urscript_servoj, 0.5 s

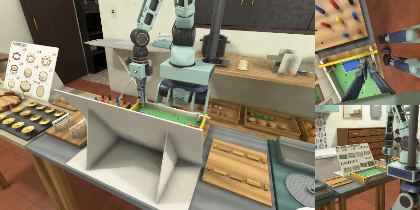R joints -8 20 -30 141 25 24 47, 315 -101 896, 1 0 -100, -100 1 -1, 4. Torso joints 379. Base. Camera 960 274 1296, -79 -36 -50, -42 91 1
servoj([-0.1399, 0.3407, -0.5238, 2.4584, 0.4413, 0.4180, 0.8131])
rq_move(248)
set_torso([0.379])
set_base([0.000, 0.000, 0.0000])

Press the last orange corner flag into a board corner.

servoj([-0.1233, 0.3564, -0.5059, 2.4604, 0.4608, 0.4027, 0.7950])
rq_move(255)
set_base([0.000, 0.000, -0.0001])
